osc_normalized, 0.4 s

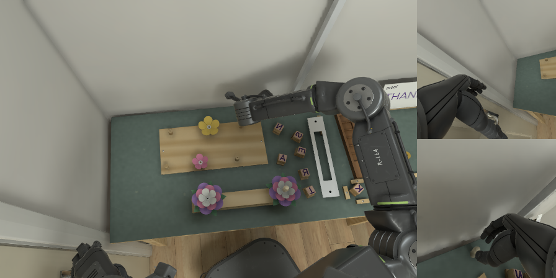R 586 -276 49, 18 -9 -98, 18 -98 12, 22, tips 13 22 105, 20 56 105, 5 57 105, -8 34 56, -17 33 50. L 328 268 388, 0 0 -100, -94 -34 0, 81, tips 13 10 103, 18 -89 104, 3 -90 105, -11 -90 102, -24 -88 86. Base. Camera 246 120 979, 32 -19 -93, -51 -86 0

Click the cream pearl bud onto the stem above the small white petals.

[0.005, -0.003, 0.002, 0.017, 0.005, -0.067, 0.46, 0.000, 0.000, 0.000, 0.000, 0.000, 0.000, 0.000, 0.000, 0.000, 0.000, 0.000, 0.000, 0.000, 0.000, 0.000, 0.000, 0.002, 0.000, 0.000, 0.000, 0.000, -1.00, 0.000, 0.000, 0.000, 0.000, 0.000, 0.000, 0.000, 0.000, 0.000, 0.000, 0.000, 0.000, 0.000, 0.000, 0.000, 0.000, 0.000, 0.000]
